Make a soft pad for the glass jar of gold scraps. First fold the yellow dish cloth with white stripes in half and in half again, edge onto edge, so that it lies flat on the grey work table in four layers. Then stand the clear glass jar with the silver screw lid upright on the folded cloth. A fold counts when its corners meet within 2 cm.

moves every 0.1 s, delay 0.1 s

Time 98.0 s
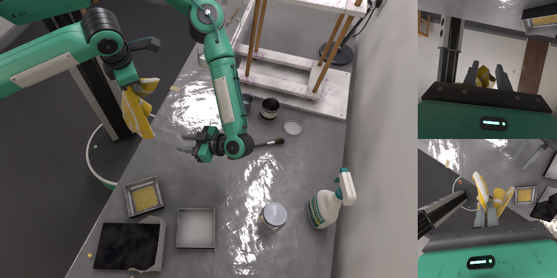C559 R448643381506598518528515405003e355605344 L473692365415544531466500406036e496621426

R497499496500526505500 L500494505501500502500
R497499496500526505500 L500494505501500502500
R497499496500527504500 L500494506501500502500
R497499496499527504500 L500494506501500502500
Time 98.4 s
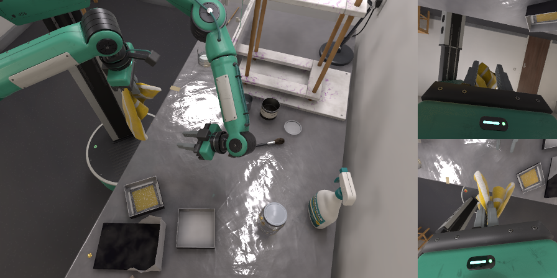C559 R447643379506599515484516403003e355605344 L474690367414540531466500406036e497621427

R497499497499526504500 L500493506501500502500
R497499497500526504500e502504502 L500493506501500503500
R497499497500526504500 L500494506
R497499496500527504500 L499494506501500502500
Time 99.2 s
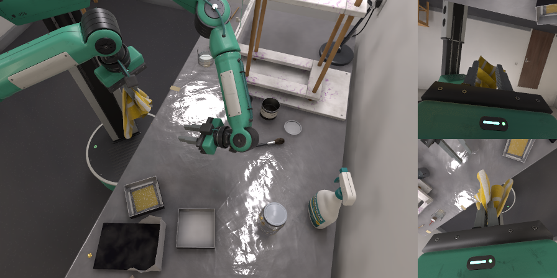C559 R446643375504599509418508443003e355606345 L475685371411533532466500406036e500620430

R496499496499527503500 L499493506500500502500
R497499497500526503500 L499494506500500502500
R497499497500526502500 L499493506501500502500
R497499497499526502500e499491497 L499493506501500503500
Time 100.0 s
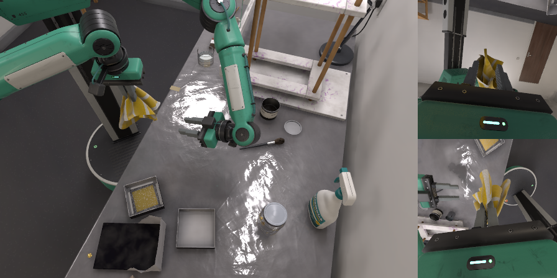C559 R445643372502600505400502510003e355605344 L475681375410527533466500406036e504618435

R498499498499516501500 L499495504501500501500
R497499498499513501500 L498495504
R497499499500511500500 L498496503500500501500
R498499499500509500500 L498497503
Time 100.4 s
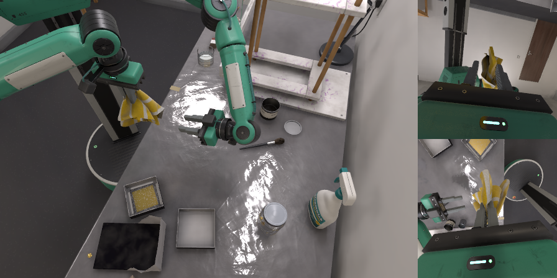C559 R445643370502600504405501530003e355605344 L475680376409526533466500406036e505618436

R498499500500507500500 L498497503
R498498500499506501500
L499498501500500501500
R498499500500501500500
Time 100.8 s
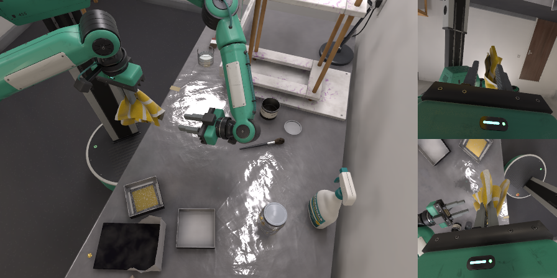C559 R445643370501600503408500538003e355605344 L476679376409525533466500406036e505618437

hold
R498499501 L498498501
hold
hold
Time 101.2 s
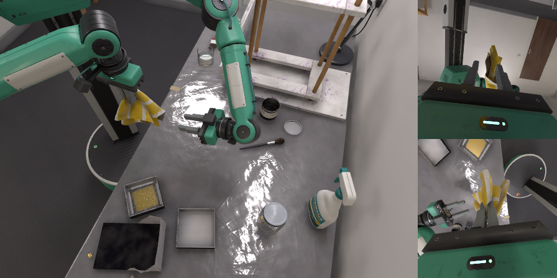C559 R445643370501600503408500538003e355605344 L475679376409524533466499406036e505618437

hold
hold
hold
hold
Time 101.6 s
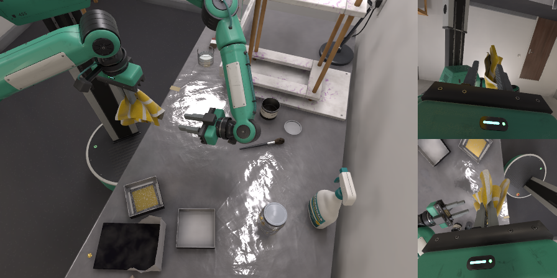C559 R445643370501600503408500538003e355605344 L476679376409524533466499406036e505618437

hold
hold
hold
hold
hold
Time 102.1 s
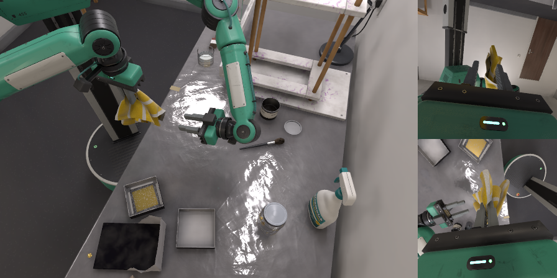C559 R445643370501600503408500538003e355605344 L476679376409524533466499406036e505618437

hold
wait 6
L490504501500500499510
L481509502
L476511504501500500500
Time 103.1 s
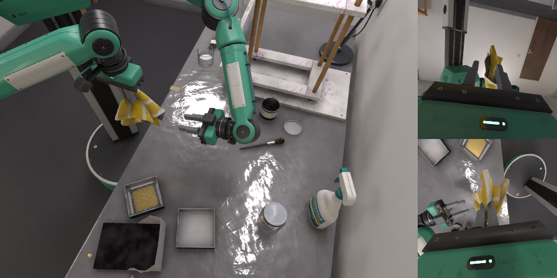C559 R445643370501600503408500538003e355605344 L473681376409525533466500406046e505619437

L475511504
L475511505e495506498
L475509506
L475508507
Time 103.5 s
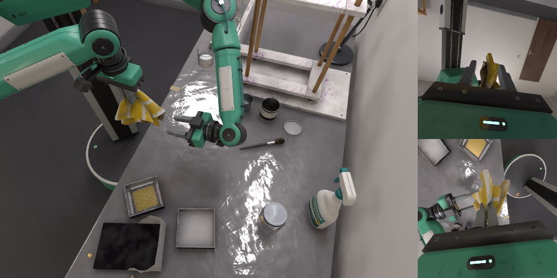C559 R445643370501600503408500538003e355605344 L463686378409524533466500406046e504621438

L475508507e496513506
L477506507e496514506
L480504507e498508504
L484502506
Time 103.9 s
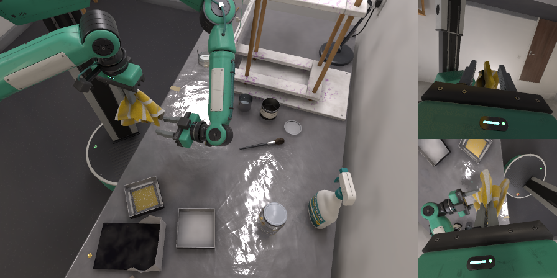C559 R445643370501600503408500538003e355605344 L454689380409525533466500406046e504625441

L487502505
L492501503
hold
hold
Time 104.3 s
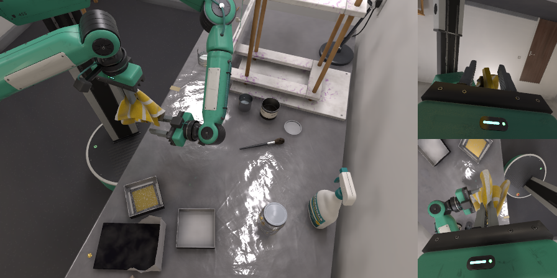C559 R445643370501600503408500538003e355605344 L450690381409525533466500406046e504626442

hold
hold
hold
L499499500
hold
L498499500
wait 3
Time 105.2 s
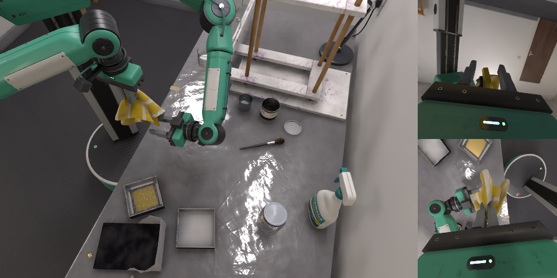C559 R445643370501600503408500538003e355605344 L450690381409525533466500406046e504626442

hold
L498499500500500500484
L497499499500500500469
L497499497
L497499497
hold
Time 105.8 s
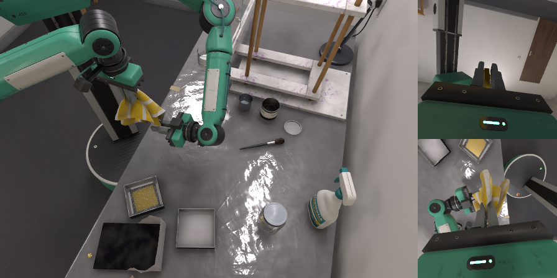C559 R445643370501600503408500538003e355605344 L449690380409524533466500406015e503626441

L498498500
L499496500
L500494500
L500494500
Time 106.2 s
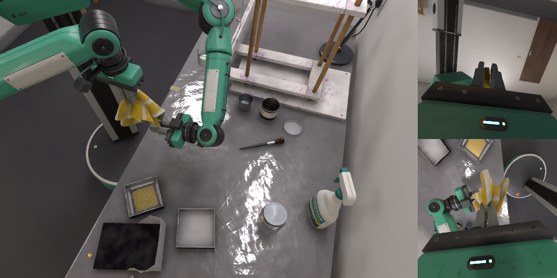C559 R445643370501600503408500538003e355605344 L449689380409524533466500406015e503626441

L499494500
hold
hold
hold
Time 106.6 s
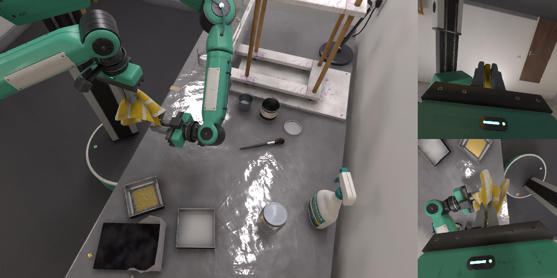C559 R445643370501600503408500538003e355605344 L449688379409524533466500406015e504625441

L499498501500500500492
L499499501500500500492
hold
hold
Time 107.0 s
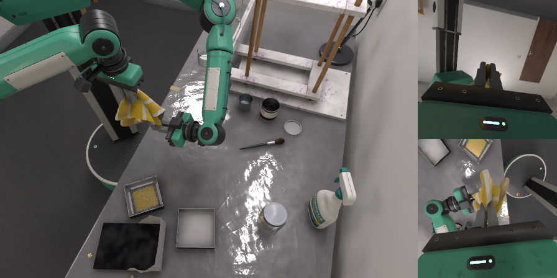C559 R445643370501600503408500538003e355605344 L450688379409524533466500406008e504625441

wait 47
L498498500
hold
hold
hold
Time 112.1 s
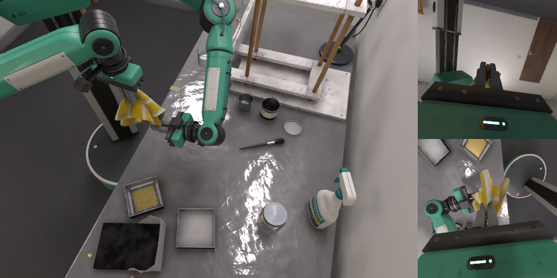C559 R445643370501600503408500538003e355605344 L449688379409524533466500406008e504625441

R498500500 L500499501
R498504500502501498500 L507497500498500496500
R498508499505501497500 L515495498496500492500
R498513499507500496500 L522491495495500488500
R499516498508500495500 L526489495494500485500
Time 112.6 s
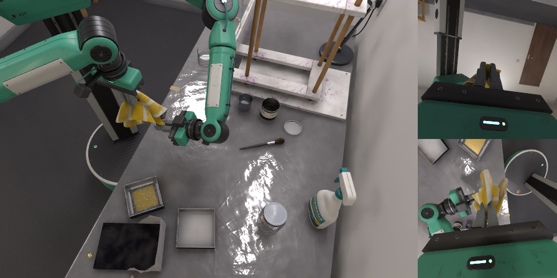C559 R445648369506599511408501539003e352609344 L457685378413538531466500406008e507621442

R501519498508500494500 L528486495493500482500e515470503
R502520498508500494500 L528484496493500480500
R503520499507500495500 L526482496492500480500
R504520499507501495500 L523482496492500480500
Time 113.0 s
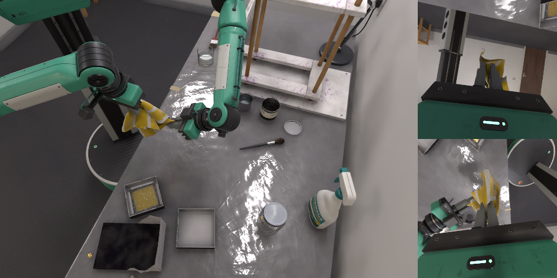C559 R446655368512597521408503539003e347617345 L468680376425561526466500406008e514607446

R506520499507501495500 L521480497493500480500
R506521499506500495500 L519479498493501480500
R507520499505500495500 L518477498492501480500
R507520499505500495500 L516476498492500481500
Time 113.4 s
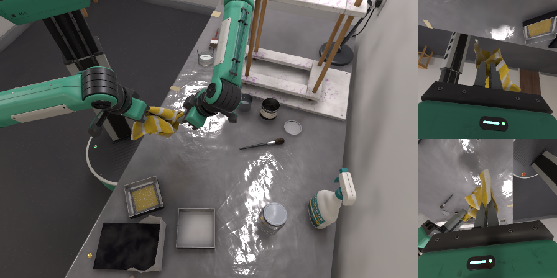C559 R449665368519593530408505540003e346624348 L477671375447583519466499406008e519595452

R508519500505500495500 L514476499493500481500e506472507
R509520500505501495500 L513476500493500480500
R510520500504501496500 L511475499493500480500
R510520499504500496500 L510475500493500480500
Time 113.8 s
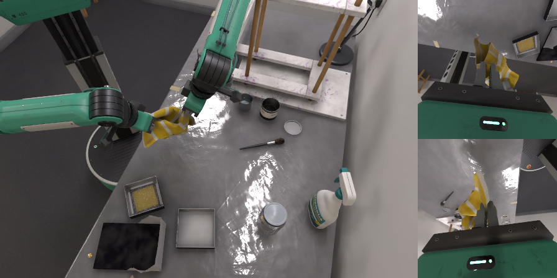C559 R454674368525590537409508541003e347629351 L483661374473596509466499406008e522584456

R510519500503500496500 L509475500493500481500
R510518500503501496500 L508475501493500482500
R509515500502500497500 L505478501494500484500
R506512500502500498540 L503483501496500488500
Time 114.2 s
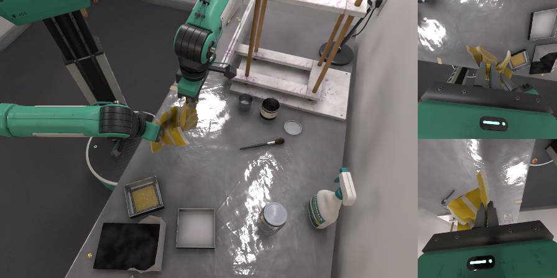C559 R459682368529586541409510541003e349633355 L487652374499600500466499406008e522576458

R503506500501500498540 L501490501498500493500
R500501500500501499540
hold
L498499500
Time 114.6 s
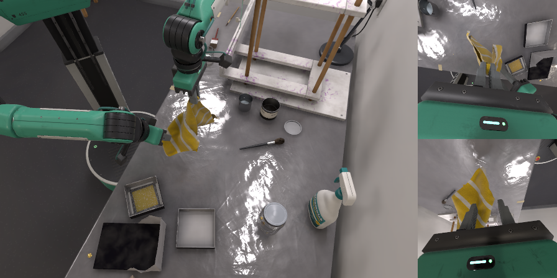C559 R460684367530586542410511542045e350634356 L488649374505600498466500406008e522575458

hold
hold
hold
R498498500500499499500 L498498501
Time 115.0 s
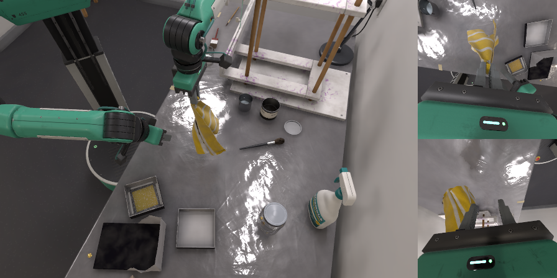C559 R460683367530586542410511542045e350634356 L488649374505600498466500406008e522575458

R493495497500497498500 L498493502499500497500
R487491494500495496500 L498488503498500495500
R481488491500491492500 L497483504497500493500
R478488490500488490500 L496480505496500491500e499488500
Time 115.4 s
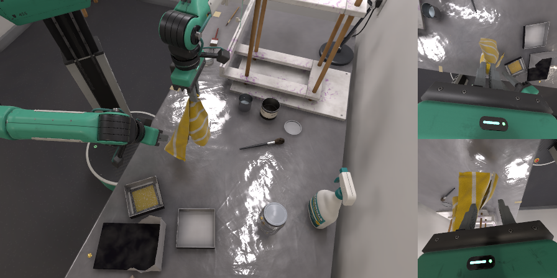C559 R456681365532584544408517535045e345634354 L487645375511599496466499406008e522573459

R476489490498484487500 L494479506496500490500e498486498
R475491491496482485500 L493480506496500489500
R476495493495481485500 L493482506497500490500
R479497493494481485500 L493484506497500491500
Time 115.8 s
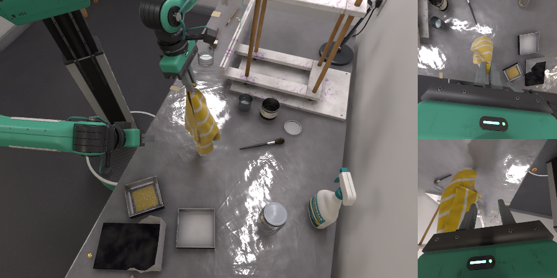C559 R446677360537579549408537510045e334636351 L485637377525596490466499406008e522568459

R481499495493481485500 L492486506497500491500
R481501496492481485500 L492488506497500491500
R482502497492481484500 L492489505497500492500
R483502498492482484500 L491490505497500493500
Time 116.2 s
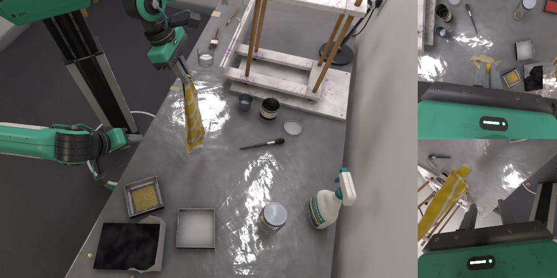C559 R439678358540575552420557480045e325638351 L483632379537592486466499406008e521565457

R484504499492483485500 L491491505498500493500
R485504499491483486500 L491492505498500493500
R487504499491484487500 L492494504498500494500
R489504500493486488500 L493495504498500495500
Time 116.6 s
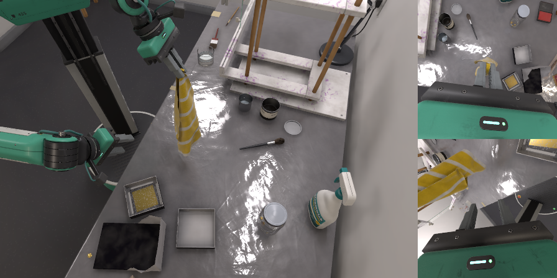C559 R433680357543573553441567455045e318640351 L479630381546587483466500406008e519563454

R491504500494489490500 L494495503498500496500
R492502500495491492500 L494496503499500497500
R493502501495493494500 L495497503499500497500
R494502501496495495500 L496497502
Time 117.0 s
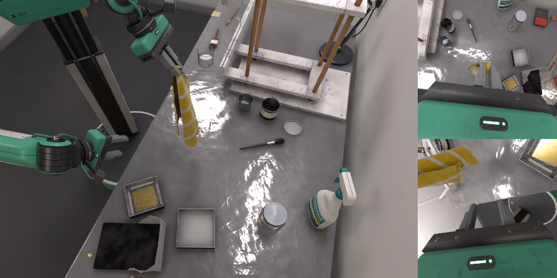C559 R430682357545572554459570442045e315641352 L477628382551584481466499406008e518562451

R496501501498497497500 L497498502
L498499501500500499500
L499499501
hold
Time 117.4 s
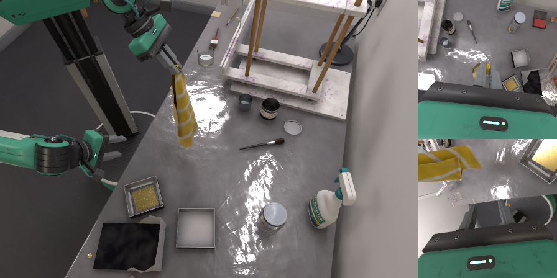C559 R429682357545571554461570440045e314642352 L477628382551584481466500406008e518562450

hold
hold
hold
hold
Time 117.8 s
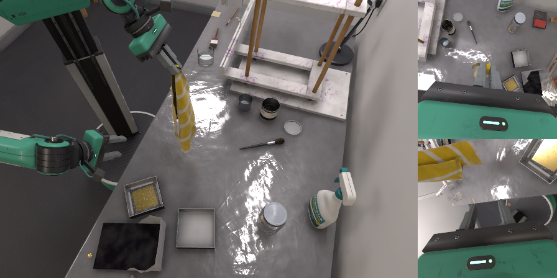C559 R429682357545571554461570440045e314642352 L477628382551584481466500406008e518562450

hold
hold
hold
hold
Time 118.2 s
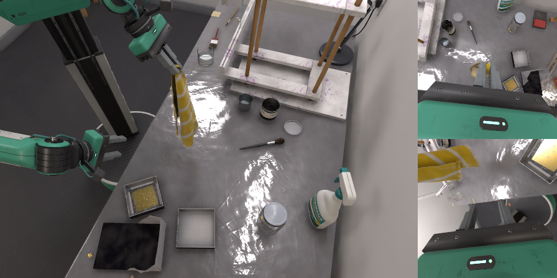C559 R429682357545571554461570440045e314642352 L477628382551584481466500406008e518562450

hold
hold
hold
hold
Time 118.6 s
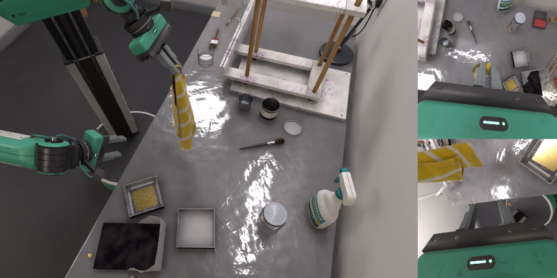C559 R429682357545571554461570440045e314642352 L477628382551584481466500406008e518562451

hold
hold
hold
hold
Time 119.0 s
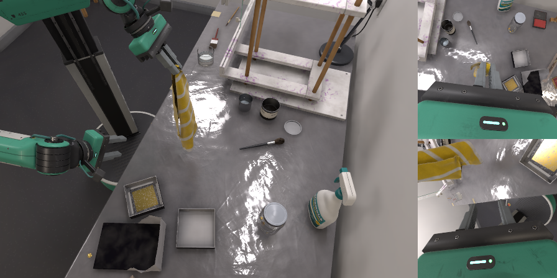C559 R429682357545571554461570440045e314642352 L477628382551584481466500406008e518562450

hold
hold
hold
hold
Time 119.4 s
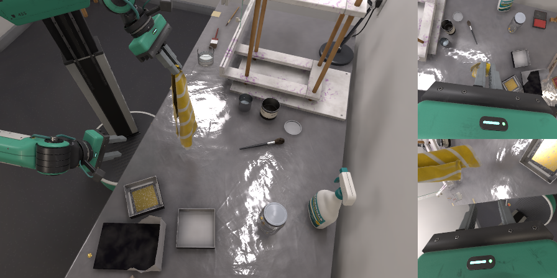C559 R429682357545571554461570440045e314642352 L477628382551584481466500406008e518562450

hold
hold
hold
hold
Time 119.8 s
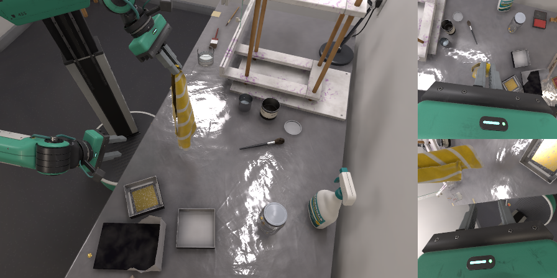C559 R429682357545571554461570440045e314642352 L477628382551584481466500406008e518562450

hold
hold
hold
hold
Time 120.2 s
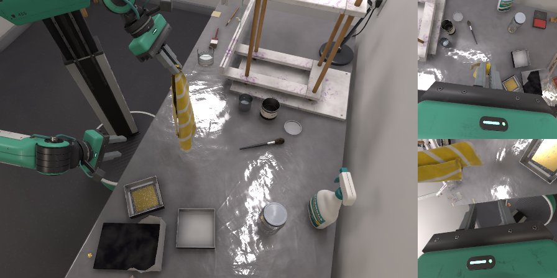C559 R429682357545571554461570440045e314642352 L477628382551584481466500406008e518562450

hold
hold
hold
hold
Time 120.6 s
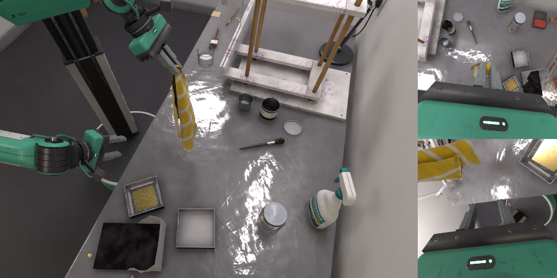C559 R429682357545571554461570440045e314642352 L477628382551584481466500406008e518562450

hold
hold
hold
hold
